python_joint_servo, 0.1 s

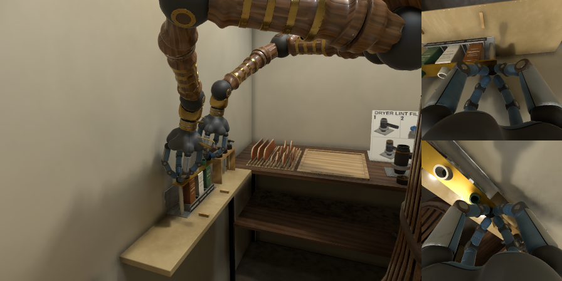R joints 34 96 -114 105 -105 61 -14, 712 -124 161, 24 0 -97, 0 -100 0, 18, tips 0 -20 176, 16 0 175, 0 18 175, -20 5 175. L joints 30 104 -123 105 -100 51 -151, 710 127 162, 24 0 -97, -63 76 -16, 19, tips 0 22 176, 18 -4 175, 0 -16 175, -18 0 176. Torso joints 454. Base. Camera 201 961 552, 40 -88 -27, -91 -41 -4
right.servo_j([0.597, 1.670, -1.987, 1.831, -1.838, 1.071, -0.244])
right.gripper.move(0.018)
right.move_thumb(0.000, -0.020, 0.176)
right.move_index(0.016, 0.000, 0.175)
right.move_middle(0.000, 0.018, 0.175)
right.move_ring(-0.020, 0.005, 0.175)
left.servo_j([0.529, 1.821, -2.144, 1.841, -1.745, 0.890, -2.633])
left.gripper.move(0.019)
left.move_thumb(0.000, 0.022, 0.176)
left.move_index(0.018, -0.004, 0.175)
left.move_middle(0.000, -0.016, 0.175)
left.move_ring(-0.018, 0.000, 0.176)
torso.move(0.454)
base.move(0.000, 0.000, 0.000)

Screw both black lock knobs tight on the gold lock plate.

right.servo_j([0.595, 1.668, -1.989, 1.831, -1.849, 1.068, -0.237])
right.gripper.move(0.036)
right.move_thumb(0.000, -0.028, 0.179)
right.move_index(0.027, 0.000, 0.179)
right.move_middle(0.000, 0.027, 0.179)
right.move_ring(-0.029, 0.001, 0.180)
left.servo_j([0.526, 1.820, -2.148, 1.839, -1.750, 0.894, -2.622])
left.gripper.move(0.034)
left.move_thumb(0.000, 0.028, 0.179)
left.move_index(0.029, 0.001, 0.180)
left.move_middle(0.000, -0.026, 0.179)
left.move_ring(-0.027, 0.000, 0.179)
